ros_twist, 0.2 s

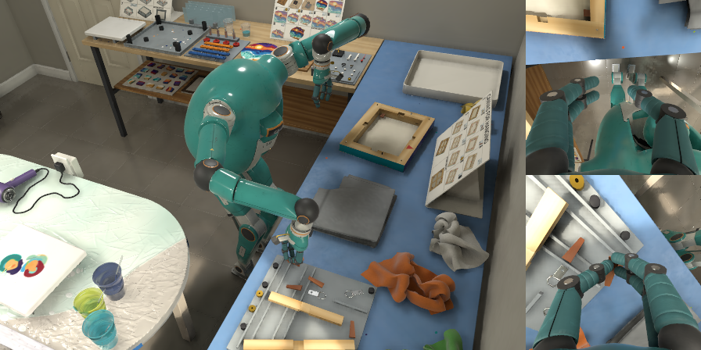R 489 -470 885, -22 -3 -97, -79 59 16, 0, tips 0 -8 144, 12 5 145, -12 8 147. L 293 137 1052, 0 1 -100, -1 -100 -1, 40, tips 0 29 146, 12 -28 147, -12 -28 147. Base. Camera 943 -1225 2027, -43 61 -67, 85 52 -7

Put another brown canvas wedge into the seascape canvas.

right_twist: {linear: {x: 0.066, y: 0.202, z: 0.065}, angular: {x: 0.04, y: -0.06, z: -0.14}}
right_gripper: {position: 0.000}
right_thumb: {thumb_x: 0.000, thumb_y: 0.000, thumb_z: 0.000}
right_index: {index_x: 0.000, index_y: 0.000, index_z: 0.000}
right_middle: {middle_x: 0.000, middle_y: 0.000, middle_z: 0.000}
left_twist: {linear: {x: 0.000, y: 0.000, z: 0.000}, angular: {x: 0.00, y: 0.00, z: 0.00}}
left_gripper: {position: 0.040}
left_thumb: {thumb_x: 0.000, thumb_y: 0.000, thumb_z: 0.000}
left_index: {index_x: 0.000, index_y: 0.000, index_z: 0.000}
left_middle: {middle_x: 0.000, middle_y: 0.000, middle_z: 0.000}
cmd_vel: {linear: {x: 0.000, y: 0.000}, angular: {z: 0.00}}
